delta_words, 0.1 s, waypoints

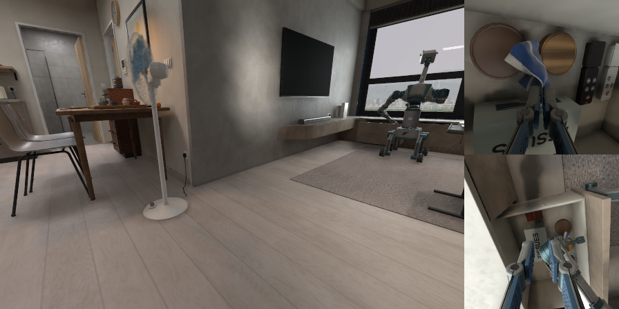R 2698 196 3033, 0 100 0, -86 0 -51, 19. L 2525 578 3174, -39 89 24, -62 -44 65, 2. Base. Camera 788, 0 26 97, 100 2 0

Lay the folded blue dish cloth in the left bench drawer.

R right 0 L right 8 down 5 near 9 tipnear 1 cw 1 tipright 4 close 2 B500500500
